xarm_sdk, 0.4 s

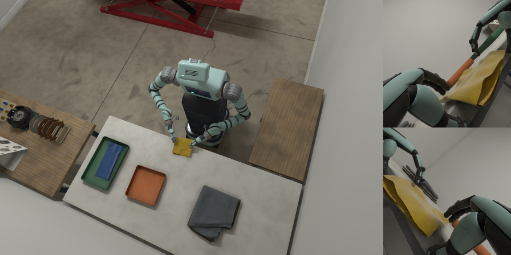R 448 -93 7, 56 39 -73, 61 41 68, 55, tips 13 5 105, 18 73 105, 3 73 105. L 447 67 7, 57 -37 -73, -61 40 -68, 55, tips 13 -6 105, 18 -73 105, 3 -73 105. Base. Camera 826 362 1580, -30 -21 -93, -35 93 -10
right.set_servo_cartesian([448.3, -93.1, 7.2, 137.2, -0.1, 124.4])
right.set_gripper_position(582)
right.move_thumb(12.5, 5.3, 104.6)
right.move_index(18.0, 73.0, 105.1)
right.move_middle(3.5, 73.3, 105.3)
left.set_servo_cartesian([447.3, 67.3, 7.4, -137.2, 0.1, -123.4])
left.set_gripper_position(581)
left.move_thumb(12.6, -5.6, 104.9)
left.move_index(17.6, -73.1, 105.4)
left.move_middle(3.4, -73.5, 105.4)
base.move(0.0, 0.0, 0.0)

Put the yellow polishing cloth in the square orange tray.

right.set_servo_cartesian([452.2, -86.2, 7.3, 136.1, -0.1, 124.9])
right.set_gripper_position(586)
right.move_thumb(12.5, 5.1, 104.6)
right.move_index(18.0, 73.2, 105.1)
right.move_middle(3.5, 73.5, 105.4)
left.set_servo_cartesian([450.0, 56.1, 5.5, -136.0, -0.1, -124.8])
left.set_gripper_position(586)
left.move_thumb(12.6, -5.3, 104.9)
left.move_index(17.5, -73.4, 105.4)
left.move_middle(3.5, -73.7, 105.4)
base.move(0.1, 0.2, 0.0)
